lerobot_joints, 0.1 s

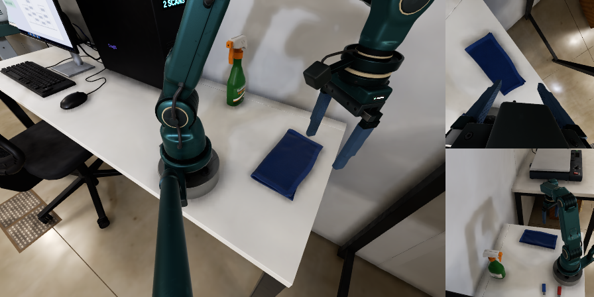R joints 11 17 92 0 71 -13, 265 -95 142, 0 0 -100, 3 -100 0, 80. Camera 17 -321 408, 14 69 -71, 98 -20 0
{"j1.pos": 11.5, "j2.pos": 16.9, "j3.pos": 92.2, "j4.pos": 0.0, "j5.pos": 71.0, "j6.pos": -13.3, "grip.pos": 100}

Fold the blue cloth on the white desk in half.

{"done": true}
